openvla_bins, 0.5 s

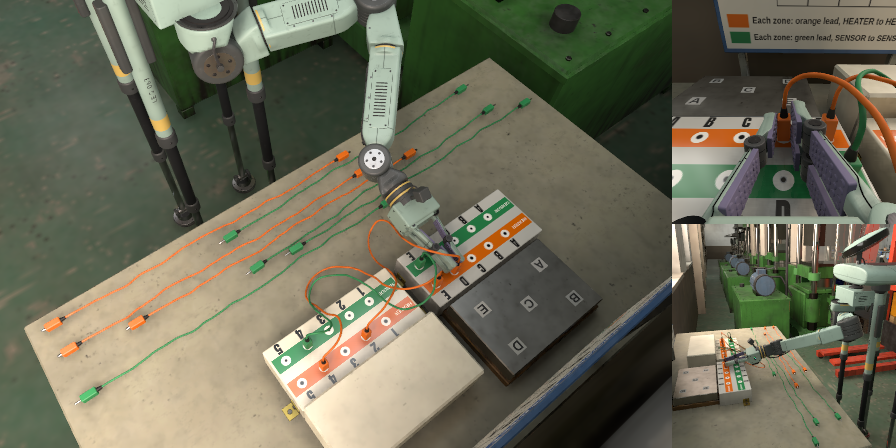R 225 68 1037, 58 78 -22, -80 51 -32, 14. Base. Camera 1009, 1 -52 -86

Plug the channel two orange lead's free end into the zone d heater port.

128 128 128 128 127 128 45 128 128 128
